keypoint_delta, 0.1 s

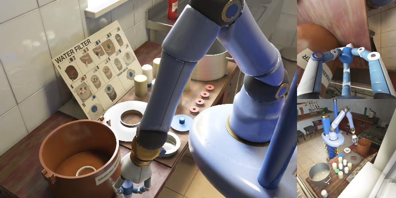R -69 724 506, -28 95 11, 15 16 -98, 31, tips 0 -23 146, 20 12 146, -21 13 146. Base. Camera 805, -1 62 79, 100 1 0

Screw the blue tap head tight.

R498499494512503496497498525t500512495i485491492m516489492 B500500500
